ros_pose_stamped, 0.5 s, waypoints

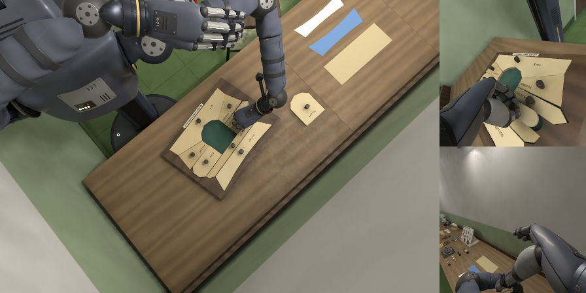R 210 352 699, -25 73 -64, 79 54 30, 96, tips 15 -12 123, 21 106 124, 4 106 125, -13 107 122, -28 104 102. L 287 434 59, -1 0 -100, 7 100 0, 10, tips 15 -35 124, 22 -60 125, 3 -60 126, -13 -54 122, -28 -56 109. Camera 524 212 1181, -15 8 -99, 43 91 1
right_pose: {position: {x: 0.2103, y: 0.3519, z: 0.6993}, orientation: {x: -0.367, y: -0.828, z: -0.312, w: 0.289}}
right_gripper: {position: 0.0960}
right_thumb: {thumb_x: 0.0150, thumb_y: -0.0120, thumb_z: 0.1231}
right_index: {index_x: 0.0211, index_y: 0.1057, index_z: 0.1242}
right_middle: {middle_x: 0.0040, middle_y: 0.1062, middle_z: 0.1253}
right_ring: {ring_x: -0.0125, ring_y: 0.1067, ring_z: 0.1216}
right_little: {little_x: -0.0281, little_y: 0.1044, little_z: 0.1022}
left_pose: {position: {x: 0.2869, y: 0.4341, z: 0.0591}, orientation: {x: -0.036, y: -0.999, z: 0.002, w: 0.003}}
left_gripper: {position: 0.0095}
left_thumb: {thumb_x: 0.0154, thumb_y: -0.0351, thumb_z: 0.1244}
left_index: {index_x: 0.0217, index_y: -0.0596, index_z: 0.1253}
left_middle: {middle_x: 0.0031, middle_y: -0.0597, middle_z: 0.1256}
left_ring: {ring_x: -0.0127, ring_y: -0.0536, ring_z: 0.1217}
left_little: {little_x: -0.0280, little_y: -0.0562, little_z: 0.1094}

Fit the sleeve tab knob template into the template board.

right_pose: {position: {x: 0.2101, y: 0.3518, z: 0.6994}, orientation: {x: -0.367, y: -0.828, z: -0.312, w: 0.289}}
right_thumb: {thumb_x: 0.0149, thumb_y: -0.0119, thumb_z: 0.1231}
left_pose: {position: {x: 0.2876, y: 0.4348, z: 0.0513}, orientation: {x: -0.035, y: -0.999, z: 0.001, w: 0.003}}
left_gripper: {position: 0.0000}
left_thumb: {thumb_x: 0.0154, thumb_y: -0.0521, thumb_z: 0.1184}
left_index: {index_x: 0.0200, index_y: -0.0496, index_z: 0.1217}
left_middle: {middle_x: 0.0046, middle_y: -0.0513, middle_z: 0.1218}
left_ring: {ring_x: -0.0127, ring_y: -0.0545, ring_z: 0.1217}
